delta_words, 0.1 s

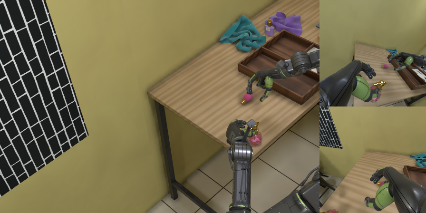R 228 1366 1440, -45 81 -37, -64 0 77, 47, tips 15 16 124, 23 78 125, 6 78 125, -10 40 66, -22 39 60. L 174 1362 1258, 60 53 60, 71 0 -71, 34, tips 15 -22 125, 23 -72 126, 6 -71 125, -10 -40 66, -22 -40 59. Base. Camera 1484, -8 69 72, 99 12 0

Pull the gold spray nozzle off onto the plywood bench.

R right 2 up 13 near 34 tipaway 0 close 4t500502500i500499500m500498500r500501500l500500500 L left 4 down 3 near 4 tipaway 5 ccw 1 tipright 5t500500500i500500500m500500500r500499499l500500499 B500500500
